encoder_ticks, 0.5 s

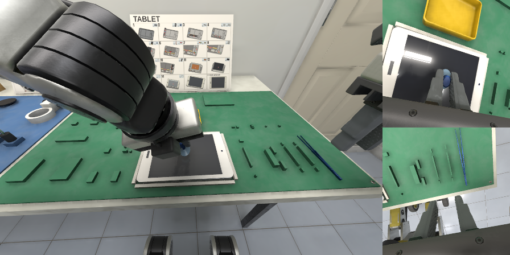R joints 127 70 -85 130 -53 111 -115, 260 -258 111, 0 0 -100, 4 -100 0, 30. L joints 137 26 -105 137 94 -61 119, 315 21 46, 45 -22 -87, 6 -96 27, 11. Torso joints 162. Base. Head 0 41. Camera 124 0 259, 75 0 -66, 0 -100 0
3492,2847,1084,3527,1447,3313,738,30,3608,2342,848,3608,3112,1356,3406,11,162,0,0,2048,2048,2519

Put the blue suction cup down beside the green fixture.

3491,2848,1084,3527,1446,3313,738,30,3615,2341,869,3579,3150,1341,3369,0,162,0,0,2048,2048,2518
